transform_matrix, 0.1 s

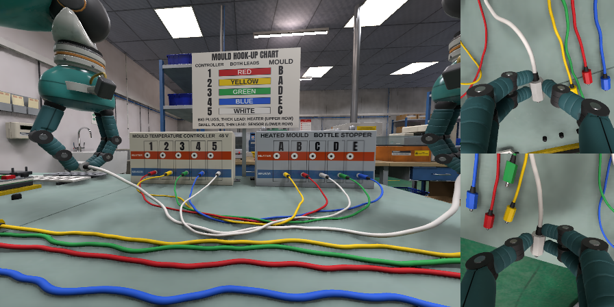R 414 -329 100, 3 -9 -100, 92 39 -1, 10, tips 0 -13 145, 12 13 146, -12 14 147. L 428 275 99, 3 8 -100, -91 42 0, 10, tips 0 14 145, 12 -12 146, -12 -14 147. Base. Camera 183 6 125, 100 6 -5, 6 -100 0
right matrix: -0.393 0.919 0.030 0.414 0.915 0.394 -0.088 -0.329 -0.093 -0.007 -0.996 0.100; gripper: 0.010; thumb: 0.000 -0.013 0.145; index: 0.012 0.013 0.146; middle: -0.012 0.014 0.147
left matrix: -0.423 -0.905 0.033 0.428 -0.902 0.424 0.079 0.275 -0.085 0.004 -0.996 0.099; gripper: 0.010; thumb: 0.000 0.014 0.145; index: 0.012 -0.012 0.146; middle: -0.012 -0.014 0.147
base: 0.000 0.000 0.000

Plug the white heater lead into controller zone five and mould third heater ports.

right matrix: -0.501 0.864 0.040 0.420 0.861 0.503 -0.080 -0.316 -0.089 -0.005 -0.996 0.111; gripper: 0.000; thumb: 0.000 0.004 0.137; index: 0.012 0.001 0.142; middle: -0.012 -0.001 0.141
left matrix: -0.530 -0.847 0.042 0.435 -0.843 0.532 0.075 0.256 -0.086 0.004 -0.996 0.110; gripper: 0.000; thumb: 0.000 -0.002 0.138; index: 0.012 -0.001 0.141; middle: -0.012 0.001 0.141
